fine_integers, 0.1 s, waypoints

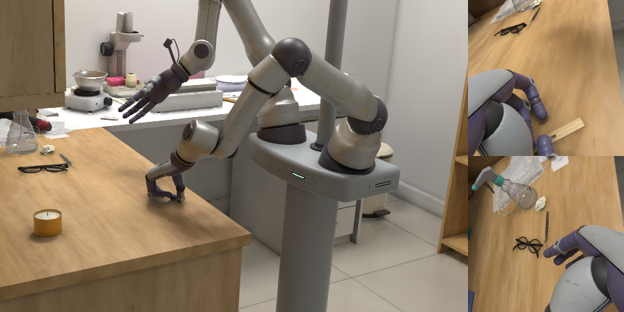R 519 -224 213, 89 35 -30, 8 -76 -64, 106, tips 16 -12 136, 28 115 137, 5 116 138, -18 116 134. L 537 10 -9, -12 -5 -99, -50 86 2, 4, tips 18 -33 111, 25 -70 113, 6 -36 99, -11 -31 88. Camera 1411 1525 716, -55 -77 -32, -82 57 6
51938,-22388,21281,-20931,3828,-13220,10560,1640,-1206,13575,2838,11469,13733,550,11575,13786,-1762,11578,13387,53658,1024,-887,7856,-29093,211,374,1787,-3268,11104,2482,-6977,11349,550,-3608,9871,-1089,-3071,8807

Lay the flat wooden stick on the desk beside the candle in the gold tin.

51968,-22378,21253,-20935,3830,-13210,10560,1640,-1205,13575,2838,11469,13733,550,11575,13786,-1762,11577,13388,54294,1521,639,7842,-29076,416,595,1637,-3118,11404,2489,-6979,11437,550,-3600,9871,-1090,-3081,8905
